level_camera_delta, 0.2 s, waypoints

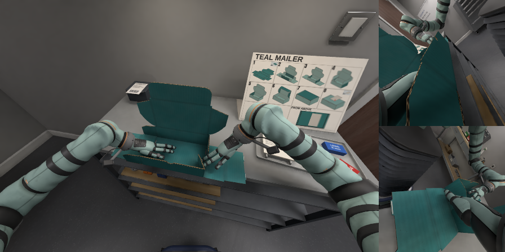R 129 417 246, 10 98 16, -95 14 -27, 24, tips 47 87 62, 23 121 81, 3 127 88. L -143 453 269, 15 99 5, -97 16 -18, 25, tips 46 -88 62, 22 -120 81, 4 -129 85. Base. Head 0 31. Camera 1269, 0 71 70, 100 0 0

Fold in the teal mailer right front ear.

R491500503500498500501t500500500i500499500m499503495 L498510500498500506485t500500500i501502503m501527521 B500500500 E499500
